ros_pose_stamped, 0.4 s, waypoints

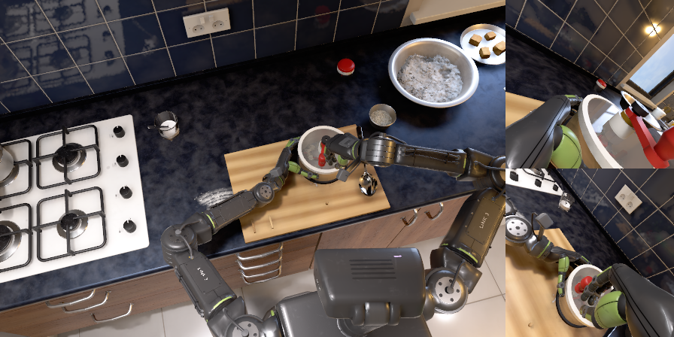R 458 -138 172, 0 0 -100, 91 41 0, 4, tips 15 37 125, 23 55 125, 6 56 126, -10 40 66, -22 39 59. L 549 -104 67, -1 -96 -26, -100 1 0, 96, tips 14 25 115, 21 -117 118, 4 -116 120, -12 -112 118, -28 -106 101. Base. Camera -39 186 1263, 44 -7 -89, -25 -97 -4
right_pose: {position: {x: 0.4582, y: -0.1379, z: 0.1724}, orientation: {x: 0.543, y: 0.840, z: 0.000, w: 0.002}}
right_gripper: {position: 0.0044}
right_thumb: {thumb_x: 0.0151, thumb_y: 0.0365, thumb_z: 0.1248}
right_index: {index_x: 0.0232, index_y: 0.0554, index_z: 0.1250}
right_middle: {middle_x: 0.0063, middle_y: 0.0564, middle_z: 0.1256}
right_ring: {ring_x: -0.0098, ring_y: 0.0402, ring_z: 0.0657}
right_little: {little_x: -0.0217, little_y: 0.0391, little_z: 0.0592}
left_pose: {position: {x: 0.5489, y: -0.1036, z: 0.0669}, orientation: {x: 0.559, y: -0.564, z: 0.428, w: 0.431}}
left_gripper: {position: 0.0960}
left_thumb: {thumb_x: 0.0144, thumb_y: 0.0249, thumb_z: 0.1148}
left_index: {index_x: 0.0206, index_y: -0.1173, index_z: 0.1180}
left_middle: {middle_x: 0.0040, middle_y: -0.1159, middle_z: 0.1202}
left_ring: {ring_x: -0.0123, ring_y: -0.1123, ring_z: 0.1180}
left_little: {little_x: -0.0276, little_y: -0.1064, little_z: 0.1009}
base: {forward: 0.0000, left: 0.0000, turn_left: 0.000}

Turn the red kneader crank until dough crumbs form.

right_pose: {position: {x: 0.5226, y: -0.0781, z: 0.1720}, orientation: {x: 0.542, y: 0.840, z: -0.001, w: 0.000}}
right_gripper: {position: 0.0049}
right_thumb: {thumb_x: 0.0146, thumb_y: 0.0366, thumb_z: 0.1250}
right_index: {index_x: 0.0242, index_y: 0.0560, index_z: 0.1249}
right_ring: {ring_x: -0.0098, ring_y: 0.0402, ring_z: 0.0658}
right_little: {little_x: -0.0215, little_y: 0.0391, little_z: 0.0592}
left_pose: {position: {x: 0.5497, y: -0.1050, z: 0.0667}, orientation: {x: 0.559, y: -0.565, z: 0.428, w: 0.431}}
left_thumb: {thumb_x: 0.0154, thumb_y: 0.0281, thumb_z: 0.1138}
left_index: {index_x: 0.0206, index_y: -0.1106, index_z: 0.1206}
left_middle: {middle_x: 0.0041, middle_y: -0.1116, middle_z: 0.1211}
left_ring: {ring_x: -0.0123, ring_y: -0.1121, ring_z: 0.1180}
left_little: {little_x: -0.0280, little_y: -0.1083, little_z: 0.0993}
base: {forward: 0.0000, left: 0.0002, turn_left: 0.000}
